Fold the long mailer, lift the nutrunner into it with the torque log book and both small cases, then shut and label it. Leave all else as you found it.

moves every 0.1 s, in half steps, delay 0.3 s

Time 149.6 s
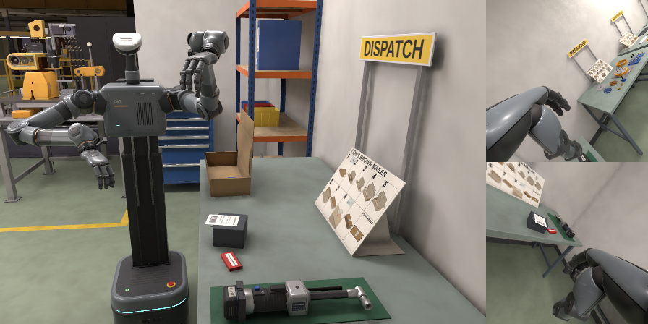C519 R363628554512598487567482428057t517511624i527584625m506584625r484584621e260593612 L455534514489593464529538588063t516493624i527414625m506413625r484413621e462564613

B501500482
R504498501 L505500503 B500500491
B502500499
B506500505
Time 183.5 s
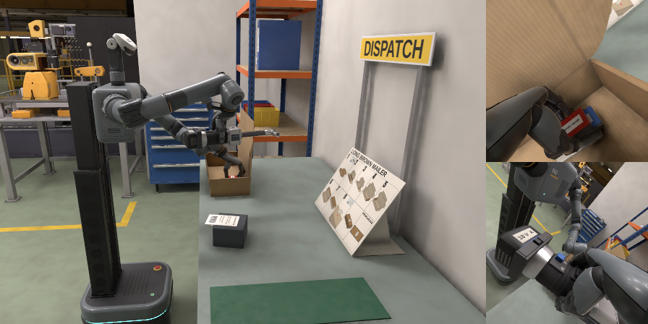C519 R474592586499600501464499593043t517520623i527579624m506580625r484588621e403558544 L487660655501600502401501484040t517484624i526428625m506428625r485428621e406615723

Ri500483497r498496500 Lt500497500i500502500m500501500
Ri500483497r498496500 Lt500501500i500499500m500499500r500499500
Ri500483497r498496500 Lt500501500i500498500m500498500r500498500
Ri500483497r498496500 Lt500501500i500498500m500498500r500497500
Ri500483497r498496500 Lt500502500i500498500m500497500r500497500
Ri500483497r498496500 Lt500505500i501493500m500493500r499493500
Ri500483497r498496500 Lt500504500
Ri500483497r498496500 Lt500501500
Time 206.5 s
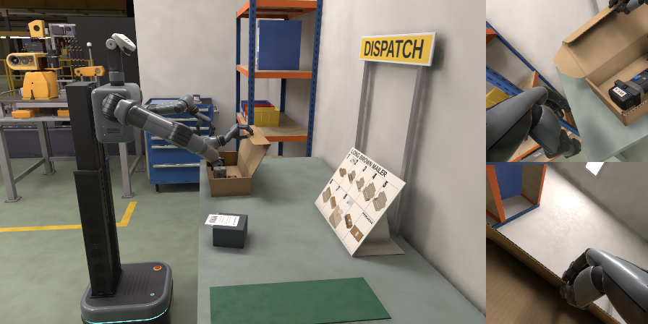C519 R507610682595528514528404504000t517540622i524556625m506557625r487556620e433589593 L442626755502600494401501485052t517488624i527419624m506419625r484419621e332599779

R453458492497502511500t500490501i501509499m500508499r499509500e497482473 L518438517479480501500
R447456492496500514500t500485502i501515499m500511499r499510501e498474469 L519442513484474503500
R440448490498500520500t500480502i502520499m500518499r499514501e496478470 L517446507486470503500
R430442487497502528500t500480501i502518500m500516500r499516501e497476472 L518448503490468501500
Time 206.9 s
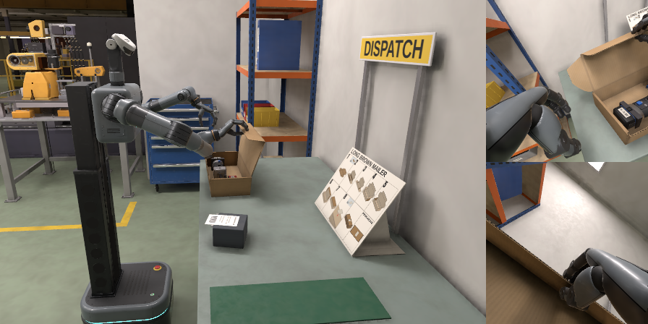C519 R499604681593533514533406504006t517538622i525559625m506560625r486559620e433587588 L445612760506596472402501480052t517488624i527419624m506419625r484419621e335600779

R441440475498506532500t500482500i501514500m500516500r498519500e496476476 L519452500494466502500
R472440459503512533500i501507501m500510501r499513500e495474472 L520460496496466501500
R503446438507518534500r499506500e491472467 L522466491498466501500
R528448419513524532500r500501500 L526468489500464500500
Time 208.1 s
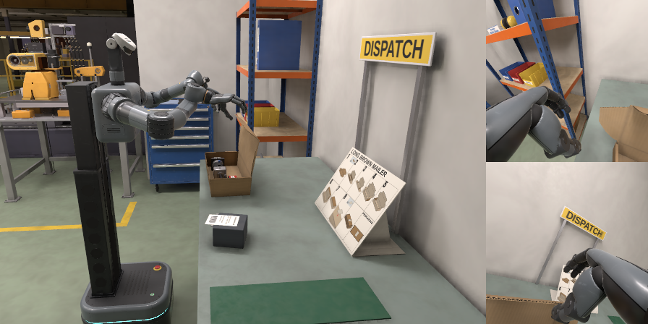C519 R492575642557581512580449468065t516506623i527587625m506588625r484588621e421572559 L463589758533591476441499419052t517488624i527419624m506419625r484419621e357582787

R524552401543506515500 L544548506494508477500
R523572412539504508500 L542554511490516476500
R525588429532500500500 L539558515490522476500
R527598449527498491500 L537558517490524476500
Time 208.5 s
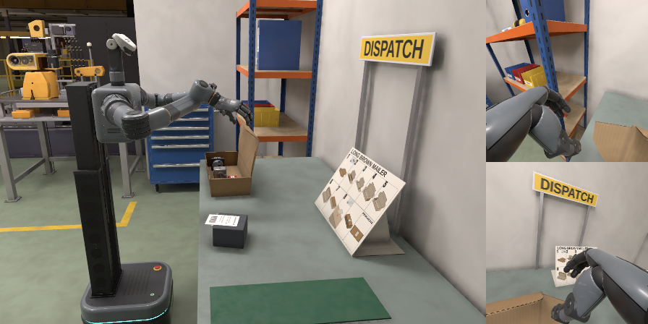C519 R497580618543583535584479449065t516506623i527587625m506588625r484588621e402568543 L475596758548585478449508415052t517488624i527419624m506419625r484419621e361586786

R532606468520498485500 L537558517489526478500
R532612483514496479500 L535558518489526478500
R523590494506498481500 L526544515490518482500
R509544501503500491500 L511522509494508489500
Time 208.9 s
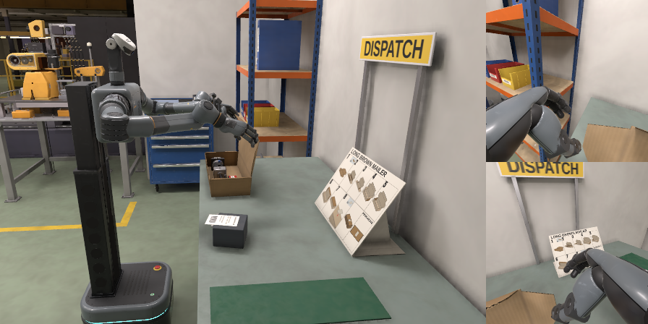C519 R503598603542572555584493446065t516506623i527587625m506588625r484588621e388571537 L484607760558573464438511422052t517488624i527419624m506419625r484419621e356595783

hold
R498498501499500498500
hold
hold
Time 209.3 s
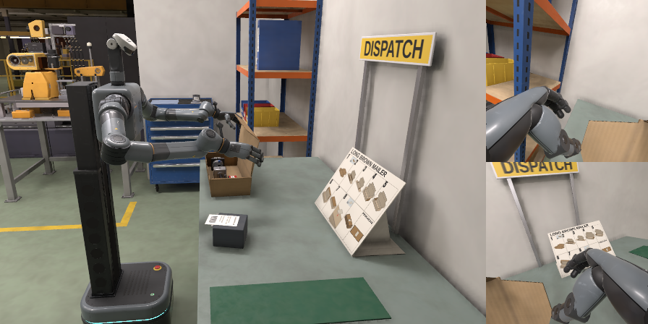C519 R508615601548563561584487447065t516506623i527587625m506588625r484588621e385590541 L491616761560564452429514431052t517488624i527419624m506419625r484419621e355601780

hold
hold
R499500503 L502500499
L504500499
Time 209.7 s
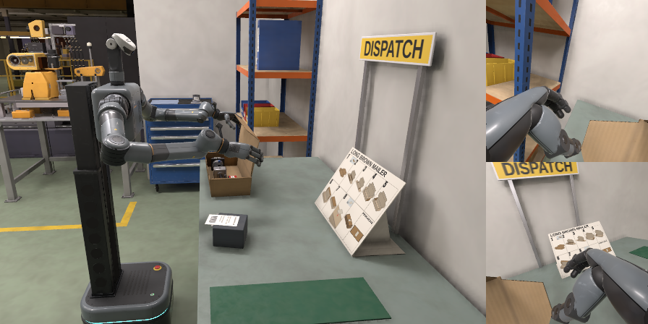C519 R508615601549563561584486447065t516506623i527587625m506588625r484588621e385591541 L490616762560563452429514431052t517488624i527419624m506419625r484419621e355602780

hold
hold
hold
R504498520t500503500i500499500m500498500r500498500 L513502489e515500499
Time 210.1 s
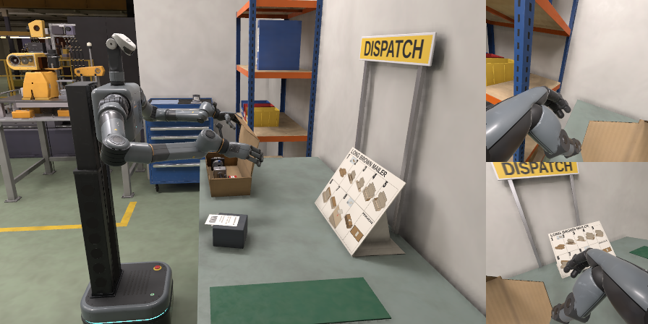C519 R508615601549563561584486447065t516506623i527587625m506588625r484588621e385591541 L491616762560563452429515431052t517488624i527419624m506419625r484419621e355602780

R509498539t500506500i500496500m500495500r500495500 L524504477
R511500545 L523504467
R510502543i500496500m500495500r500496500 L512502460
R506502542t500504500i500498500m500499500 L504498456
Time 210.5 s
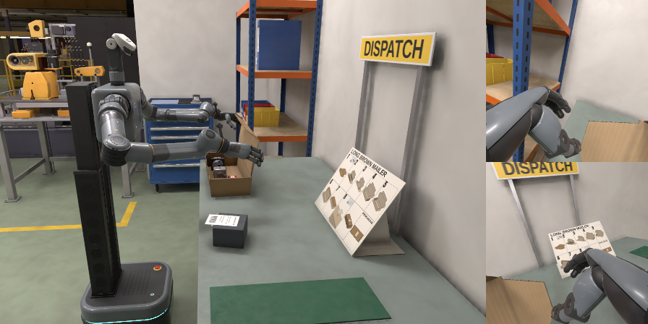C519 R508615602549563561584486447064t516507623i527587625m506587625r484587621e386592542 L492616760560563452429515431052t517488624i527419624m506419625r484419621e357602780

R501502540t501512499i500494499m500496499e520514516 L501498460
R500500525t500501500i500499500m500499500 L501498477
Rt500497500
Rm500501500 L500500500
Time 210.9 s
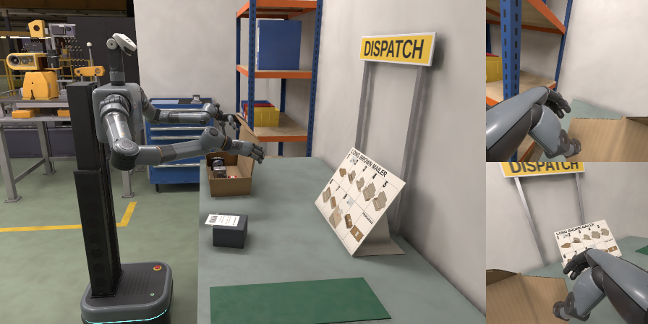C519 R511616612549563561584487447053t517512623i527582625m506582625r484582621e391597546 L495617752560563452429514431052t517488624i527419624m506419625r484419621e361606777

hold
hold
hold
R499500498 L498500501
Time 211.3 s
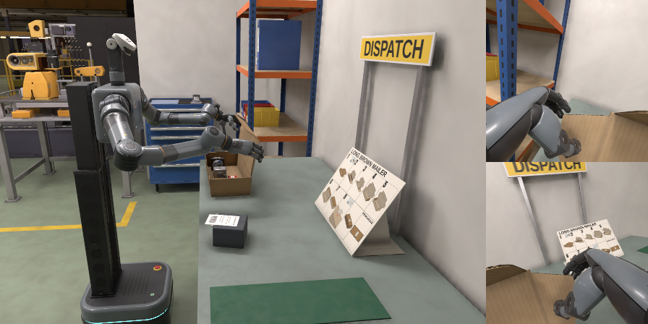C519 R511616616549563561584486447051t517514623i527581625m506581625r484582621e393598547 L496617749560563452429514431052t517488624i527419624m506419625r484419621e362607776

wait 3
Rt500506500i500495500m500495500r500495500 Lt500495500i500505501m500505500r500505500
hold
Ri500495500m500495500r500495500 Lt500495500i500505500m500505500r500505500
Rt500504500i499495500m500495500r500495500 Lt500496500i499506500m500505500r500505500
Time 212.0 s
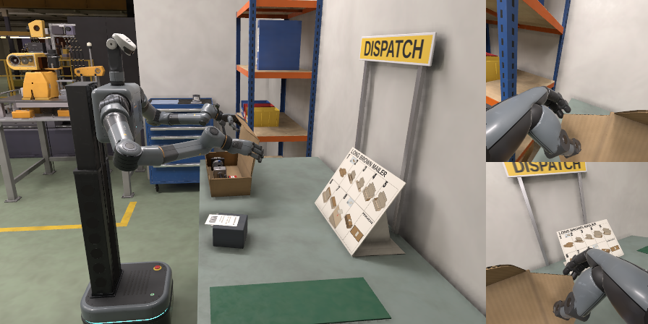C519 R510616615549563561584486447052t517513623i527581625m506581624r484582621e393598547 L495617749560563452429514431052t517488624i527419624m506419625r484419621e362607776

Rt500503500i499494500m500495500r500495500 Lt500496500i499507500m500505500r500505500
Rt500503500i499494500m500495500r500495500 Lt500496500m500505500r500505500
Rt500504500i499494500m500495500r500495500 Lt500495500i499507500m500505500r500504500
Ri499494500m500495500r500494500 Lt500495500i499507500m500505500r500504500
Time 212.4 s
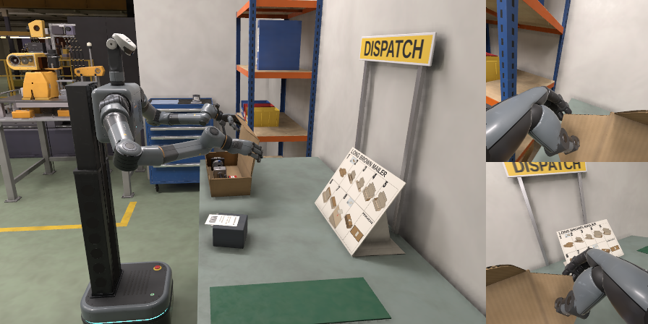C519 R510616615549563561584486447039t517519623i526574625m506574624r485575621e393598547 L495617749560563452429514431039t517482624i526427625m506426625r485426621e362607776

Rt500504500i499494500m500495500r500494500 Lt500495500i499507500m500505500r500504500
Rt500504500i499494500m500495500r501494500 Lt500494500i499507500m500505500r500504500
Rt500504500i499494500m500495500r501494500 Lt500495500i499507500m500505500r500504500
Rt500504500i499494500m500495500r501494500 Lt500494500i499507500m500506500r500504500
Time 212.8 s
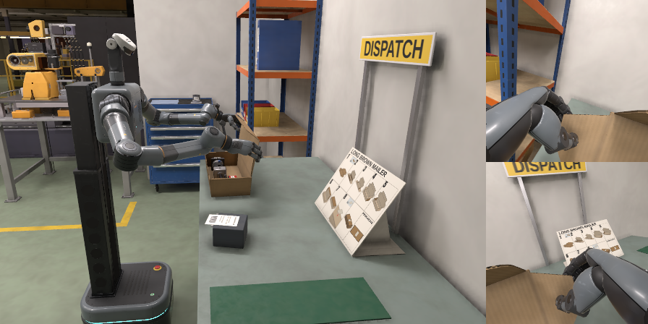C519 R510616615549563561584486447028t517523623i525566625m506568624r486568621e393598547 L495617749560563452429514431026t517476624i525435625m506433625r485431621e362607776

Rt500504500i499493499m500495500r501494500 Lt500494500i499508500m500506500r500504500
Rt500505500i499493499m500495500r501494500 Lt500494500i500502499m500506500r500504500
Rt500505500i500499500m500495500r501494500 Lt500499499m500506499r500504500
Rt500505500i500501500m500495500r501494500 L499502498m500506500r500504500
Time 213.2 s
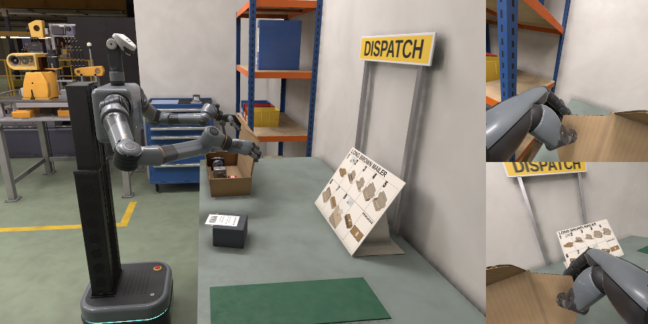C519 R510616615549563561584486447017t517527624i525559625m506561625r486561621e393598547 L495617749560563452429514431012t517470624i524443626m506439625r486436621e362607776

Rt500505500m500495500 Lt500495499i500504499m500500499r501506500
Rt500505500m500495500r500498499 Lt501490498i499506499m500500499r501510500
Rt500505500 Lt501486497i499508498m500501499
Rt500503499i500498499m500499499r500498499 Lt502484496i499510497m500503499
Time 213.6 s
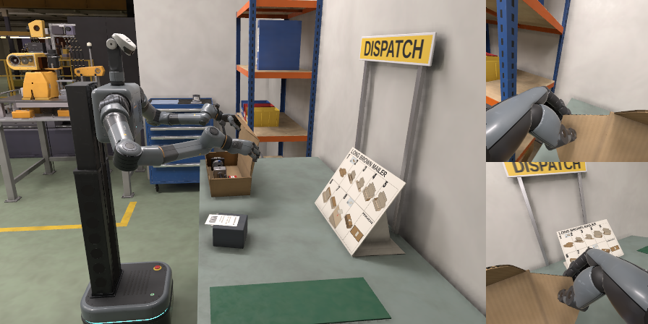C519 R511616615549563561584486447006t517533624i524557625m506555625r487554622e393598547 L495617749560563452429514431008t517469624i524444625m506446625r486441621e362607776

Rt501507497i500495498m500498498 Lt502484495
Rt501512496i499493498m500497498
Rt501512496r500497499 Lm500501499
Rt501512496m500496498
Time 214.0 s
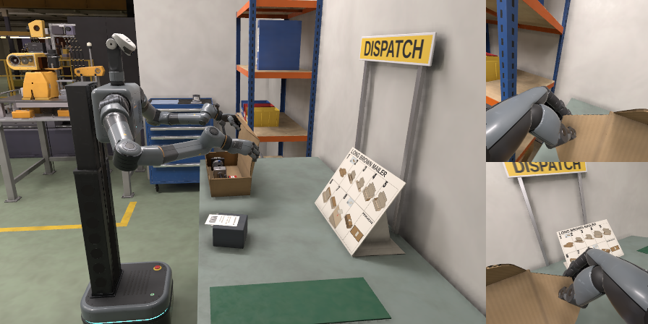C519 R510616615549563561584486447002t517536624i524556624m506553625r487553621e393598547 L495617749560563451429514431005t516467624i524446625m506446624r487448622e362607776

Ri500494498m500495498
hold
R497500499m500496498 L497500497500496500500
R496498499500504500500 L487498494500492500500
R485498505500512500500 L477496489500486500500
R469496515500520500500 L466494480500478500500
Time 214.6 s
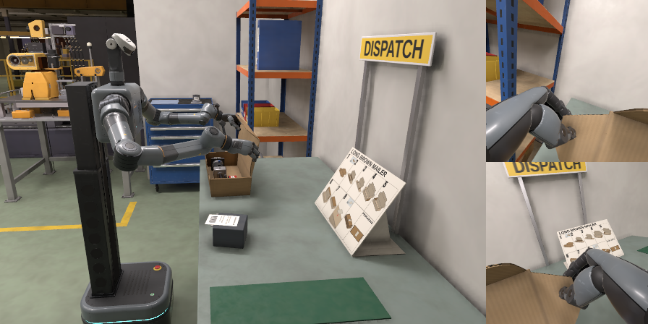C519 R510616615549563561584486447000t517537623i524554624m506552624r487552621e393598547 L495617749560564451429514431004t517467624i524446625m506446623r487449621e362607776

R459494522500526500500 L459494472501472497500i500506497r500504498
R458494527500530500500 L460494467501470497500e491540467
R460494532502528499500 L464494461499470498500
R464496537502526499500e518532534 L469494458497470499500t501489497i499507498m500502500
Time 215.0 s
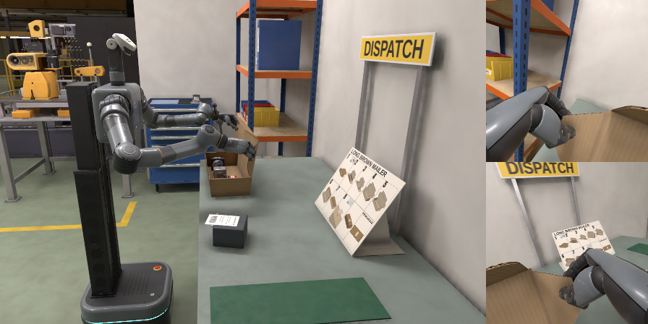C519 R506615617555563555577486438000t517537623i524554624m506552624r487551621e392601548 L489616747565564460438514423001t517464623i524448625m506447623r487448622e359611773

R463502535502524499500 L470496455499472498500
R460508530501520497500i499492497m500497499 L468500454499476498500
R456512525501516496500 L468506454499478496500i499510496r500501499
R455516523501514496500 L468512456498480494500
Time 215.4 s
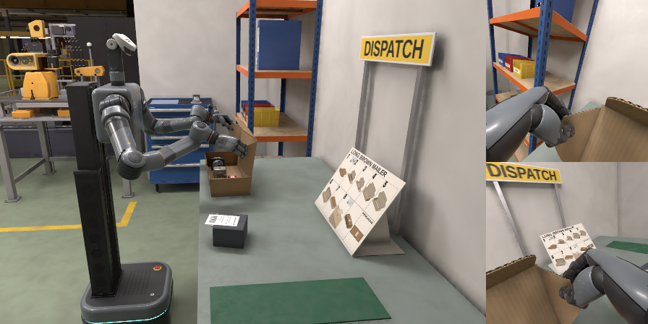C519 R498615623566562542562487423000t517538623i524555625m506552624r487550620e393609555 L482615740573564476458514410000t517462623i524446625m506447623r487450620e359620766

R458522520503510495500 L470516460500484494500t501491497i499509497r500499500e497520472
R460528513503506495500 L471520463500488494500e491514480
R461534509500502494500 L472528472502492493500e477510489
R461538504497496491500t498509497m500498499 L470532480505500490500
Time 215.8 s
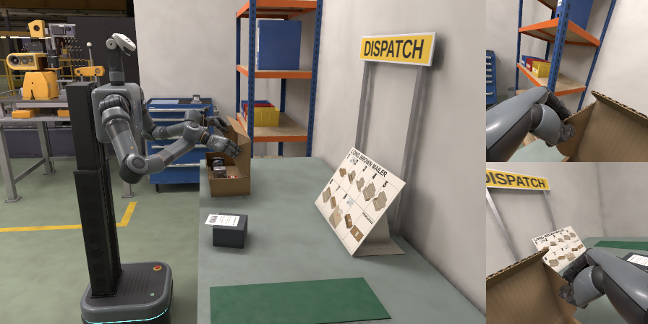C519 R490617627574559533550485415000t518538623i524557625m506551624r487550620e393616561 L474616732578561488474515405000t517463623i524446625m506448623r487452619e360626757

R465540501494492489500e464494474 L470538487507506489500
R468544500496492489500e468490475 L471540489509508489500
R473546501496492489500 L473544490509508489500
R477548499496492487500m500500499 L476548491508508487500
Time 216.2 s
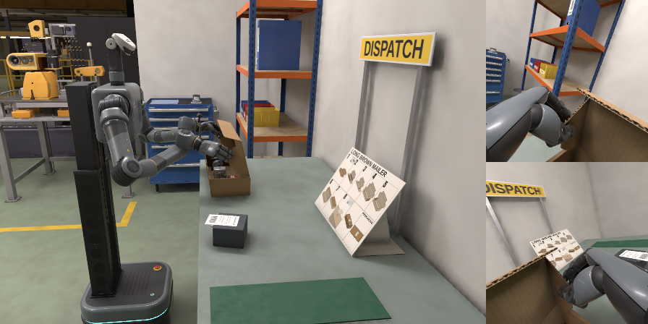C519 R482622627579553532548481414000t519538623i524558625m506551624r487550620e387618560 L467622727583555494480519404001t518464624i524445626m506448623r487451620e354628755

R479550501497492486500 L479552492508508485500
R482552502497492486500t497509497m500499500 L481554494508508485500e473486515
R488544502498494488500 L487544494507506489500t498490497r500499501
R497526505 L496526495
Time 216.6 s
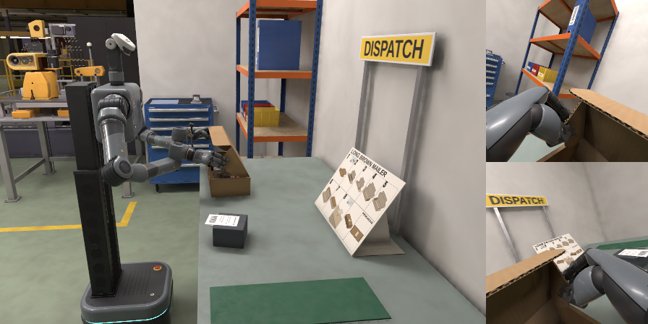C519 R475630626583544533548473417000t519538623i524558625m506550623r487550620e379617556 L460629726589545494479528406001t519464624i524444626m506448623r487451620e343626758

hold
hold
R504506505t498508497i499491497
R499504504t499503499i500497499
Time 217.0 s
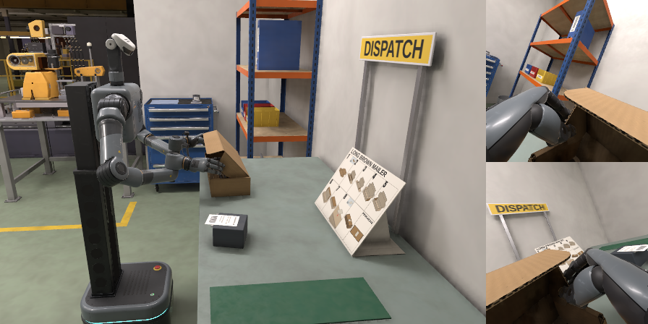C519 R472635625586538535547469417000t518537623i524558625m506549623r487550620e375617555 L457635726592539494480533408001t518464624i524443626m506448623r487450621e339624760

R490498501495496504500t500499500i500501500m500501500r500501500
R477492495492494503500t500499500i500501500m500502500r500502500 Lt497491497i499512495r500501500
R465484484490494501500t500498500i500500499m500502500r500503500e485464467
R460476473485492501500t500497500i500500499m500503500r500503500
R470470455475490500500t500494500i500503499m500507500r499507500 L504506494
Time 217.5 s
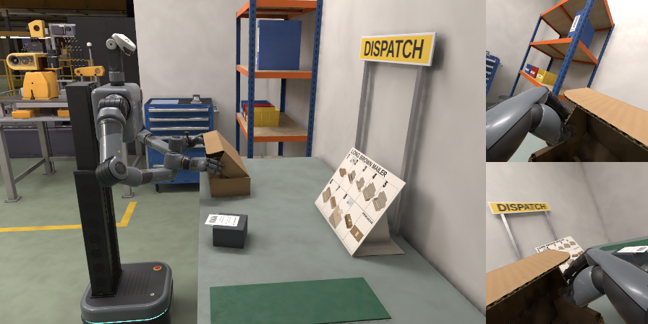C519 R471635625585539535548468419004t518536624i525562626m506550624r487550620e375616554 L457635726592539494480532408001t518464624i524443626m506448623r487450621e339624760

R489466441464488499500t500489500i501509499m500515500r499514500
R511462437456486500500t499485500i501513500m500519501r498518501
R532456443453482503500t499483500i501515500m500521501r498519501
R557452475453478505500t499482500i501516500m500516501r498520500e532400475
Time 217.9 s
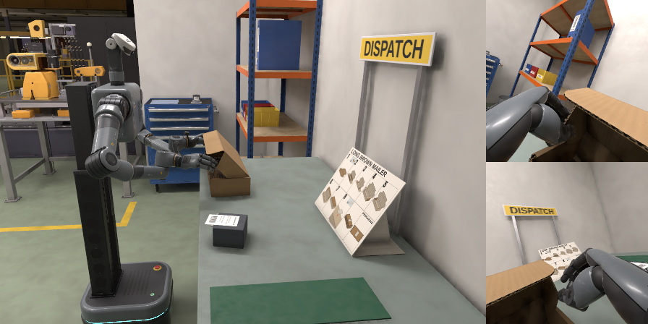C519 R463629618583545534554456428012t518531624i525563625m506556624r487556620e371605545 L457635726592539493480532408001t518463623i524443626m506448623r487451621e339624760

R575446509456476508500t500482500i502516500m500517500r499515501e546432493
R588442536456478515500t500489500m500513500r499513500e559468506
R590440556458478518500e573494518
R573442579461480528500e592504529
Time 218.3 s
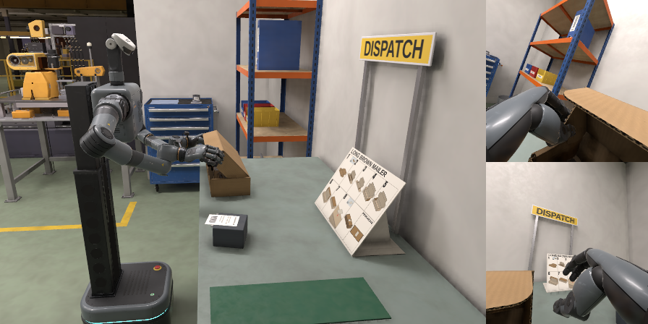C519 R472620609577558528564436457053t517511624i527582625m506580625r484581621e373581535 L457636726592539493480532408001t518463623i524442626m506448623r487451621e339624760

R545450597463482535500e607506544
R506466612470482537500e606510553
R474484618479482539500e601512563
R457496618484482535500e593516570
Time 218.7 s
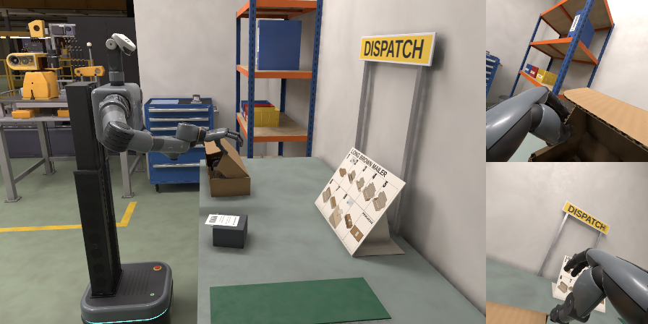C519 R488607622561577518579440488071t517503624i528590625m506590625r484590621e389578539 L457636726592539493480532408001t518463623i524442626m506448623r487451621e339624760

R453502613487482532500e585514577
R451504611489482529500e578512582
R451504607487480525500e571506586
R456508597489482523500e559502584
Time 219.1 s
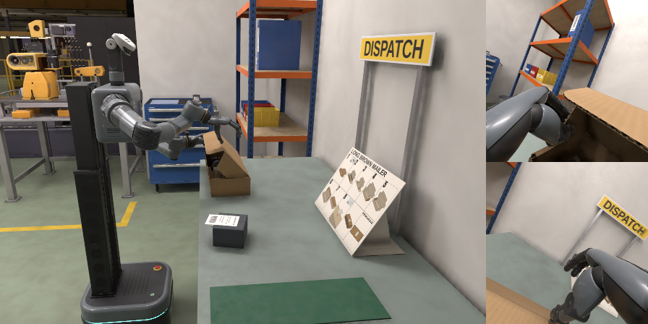C519 R481605647536593511593463507071t517503624i528590625m506591625r484590621e411580552 L457636726592539493480532408001t518463623i524442626m506448623r487451621e339624760

R462512582490484522500e545498573
R471520560492486520500e530502559
R480526540493490517500
R488532521496496514500
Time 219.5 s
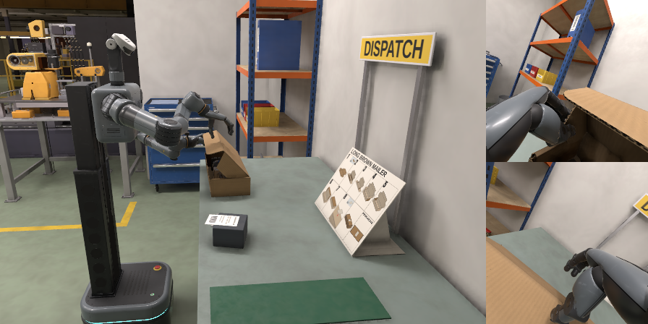C519 R470606670516599505596483523071t517503624i528590625m506591625r484590621e427582570 L457636726592539493480532408001t518463623i524443626m506448623r487451621e339624760

R494536506498500513500
R497540497496500514500
R497538497497500511500
R499526498498500507500
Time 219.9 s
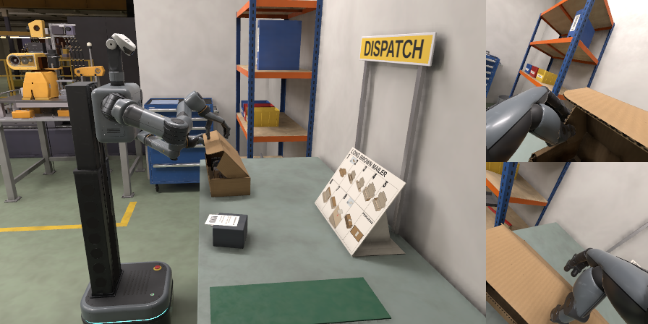C519 R465612678504600501596496529071t517503624i528590625m506591625r484590621e432583580 L457636726592539493480532408001t518463623i524443626m506448623r487451621e339624760

hold
Ri500499500
hold
Ri500498500 Lt498493498i499510497r500501500
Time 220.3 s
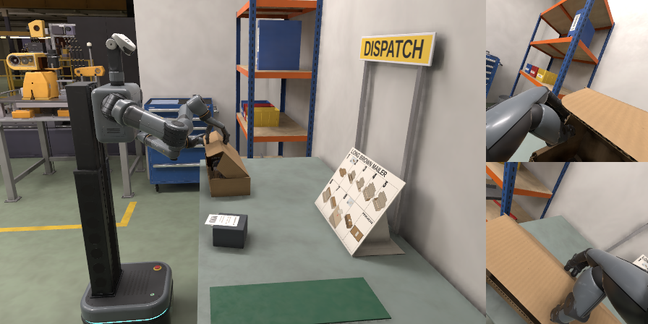C519 R464618678497600499596503529072t517503624i528591625m506591625r484590621e431586581 L457636726592539493479532408001t517464623i524443626m506448623r487451621e339624760

L503500495t499498499i500503499
L499500496t500501500i500499500m500499500r500499500
Ri500498500 L490494495503504501500t500501500i500499500m500498500r500498500
L476488497507506502500t500502500i500499500m500497500r500497500
Rt500501500 L461480503511506503500t500502500i500499499m500497500r500496500
R499504498 L453474511515506506500t500505500i501495499m500493501r499492500
R502520499501500496500t500502500i500498501 L460470530521508508500t500510500i501489498m500487501r499484501e468440549
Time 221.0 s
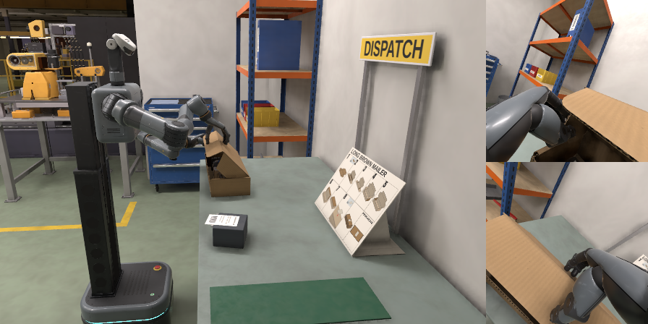C519 R464619678497600499596504529072t517502624i528590624m506591625r484590621e431586581 L456636726591540493478533408005t517465624i525440626m506448623r487450621e338623760

R506536500502500493500 L468468551533510510500t500515500i501486499m500487501r498482500e473416564
R520544502503500491500 L480464572542512513500t500517500i501485500m500485501r498481500e477390571
R530548501504500486500t500504500 L488464578542514513500t499516500i501487500m500482500r498482500e484374566
R516550499504500482500i500499500r500499500 L495476548528510508500t499510500
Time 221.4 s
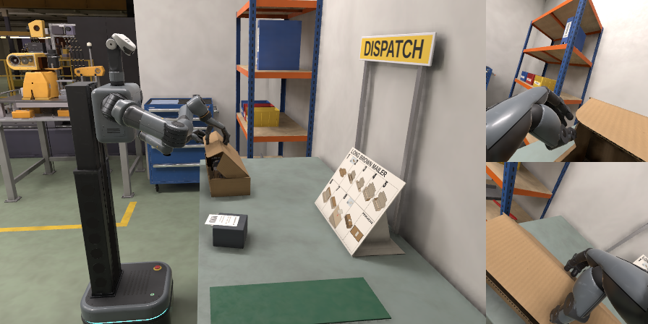C519 R464620677498600500596502529073t517502623i528591624m506591625r484590621e431586581 L447630729589545493472542414016t517470624i525435625m506440624r486441621e330614768

R496546495507500477500t500510501i500498500m500498500r500495500 L501492516t500505500
R485542492510500472500t500510501i500497500 Lm500497500
R482542491509500470500 Lr500499500
R485542492508500472500e475528483
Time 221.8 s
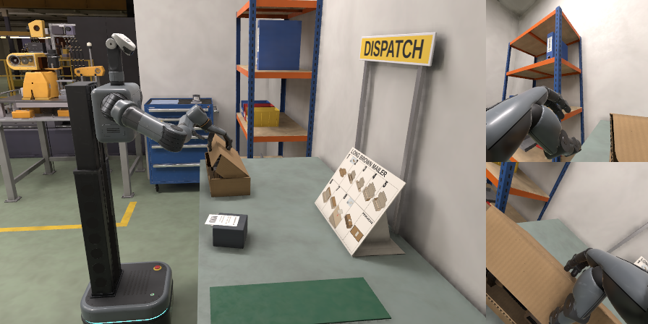C519 R468628678508600503595491529075t517499623i528590625m506591625r484590621e428591579 L443624743585553498460561432054t517489624i527418625m506419624r484419621e326591781

R485538494508502479500t500507501e481522487 L502500499501500502500
R479522492501502497500t500506501 L502500499
R470508491495500516500t500505501
R466502492492500526500t500506501i499494501m500495500
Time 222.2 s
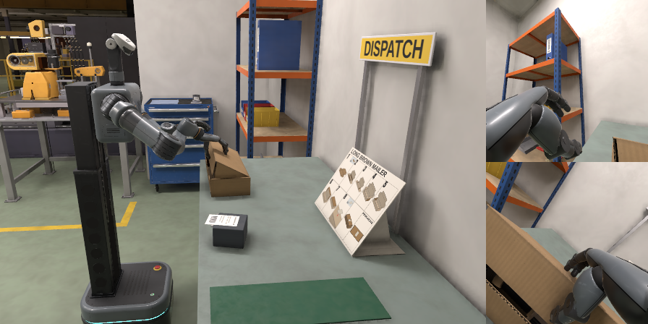C519 R464636677529595509591469528072t517502623i528591625m506590625r484586621e423598575 L443624744585553499461562432057t517490624i527417625m506417624r484417621e326591781

R464504493490500528500t500504500i500495501m500496500
R465512495491498524500r500499500
R470520497494498519500t500502500i500496500r500504500
R478524497495500516500t500494499i500500499m500498500r500505500
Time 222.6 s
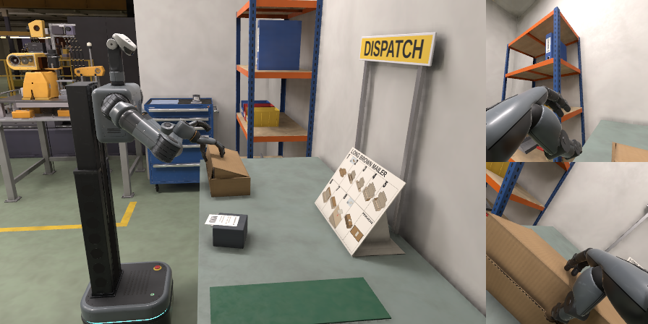C519 R459638676523597507593476527069t517507624i528592625m506593625r484586621e422599575 L443624744584554499460561432057t517490624i527417625m506417624r484416621e326591781

R484526497496500514500m500498500
R491526497497500509500m500497500
R493524498498500507500t500498500i500501500m500496500e501500502
R496516499
